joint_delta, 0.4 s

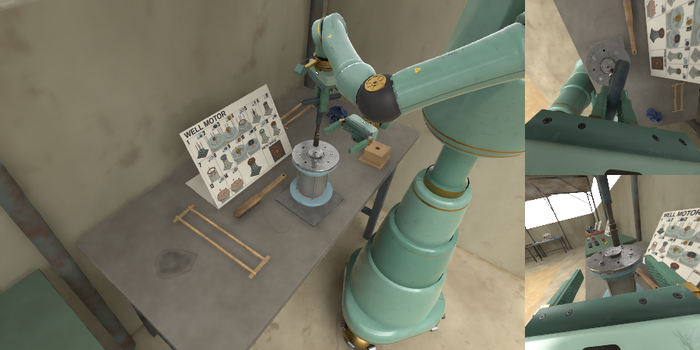R joints -5 11 -30 62 -40 48 -165, 346 -47 235, 67 74 -3, 74 -67 0, 110. L joints 58 10 -75 85 97 -117 -39, 417 10 396, 0 0 -100, 54 -84 0, 17. Torso joints 670. Base. Camera 374 871 952, 18 -69 -70, -97 -24 -1

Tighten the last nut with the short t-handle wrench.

R500500500500500500500501 L512562477561519519856483
